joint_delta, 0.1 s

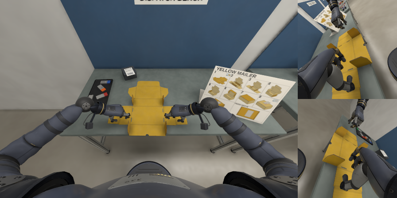R joints 14 48 -28 118 78 -66 -42, 402 -148 90, 3 13 -99, 21 97 14, 29, tips 16 16 107, 16 78 107, 6 44 74, -10 40 66, -21 39 60. L joints 19 55 -35 117 84 -60 -44, 404 164 91, 2 -13 -99, -20 97 -14, 30, tips 16 -16 107, 16 -77 107, 6 -44 74, -10 -40 66, -21 -39 59. Torso joints 791. Base. Head 0 52. Camera 126 0 646, 62 0 -78, 0 -100 0

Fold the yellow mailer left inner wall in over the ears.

R509514527418563482410499t500500500i500500500m500500500r500500500l500500500 L508514519421566482406499t500500500i500500500m500500501r500500500l501500500 T499 B500500500
